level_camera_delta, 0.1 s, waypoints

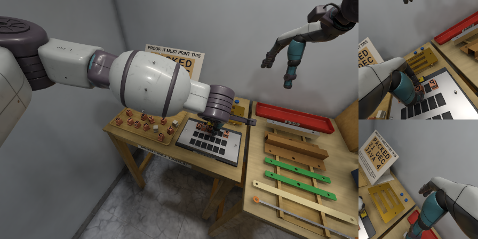R 343 235 459, 0 100 0, -5 0 100, 119, tips 21 -14 152, 30 130 154, 6 130 155. L 152 449 384, 2 100 1, -29 2 -96, 6, tips 22 -39 152, 24 -74 155, 9 -56 79. Base. Head -3 46. Camera 493, 0 72 70, 100 0 0

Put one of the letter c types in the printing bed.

R500500500t500500500i500500500m500500500 L500500500500500500494t501488497i502514495m500500500 B500500500 E499500
